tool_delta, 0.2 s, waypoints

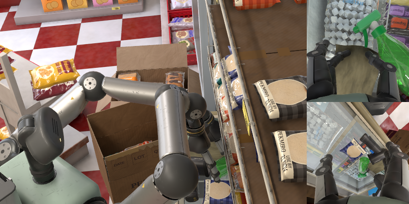R 10 1114 1094, 0 100 0, -72 0 70, 126, tips 0 -75 145, 23 74 147, 0 74 147, -23 74 147. L 125 1268 1322, 45 89 0, 0 0 -100, 34, tips 0 27 145, 23 -74 147, 0 -25 146, -23 -103 128. Camera 2109, -7 61 79, 99 11 0

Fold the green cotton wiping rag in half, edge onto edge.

R500500500 L498500504501499500485t500491499m500507498r500500500
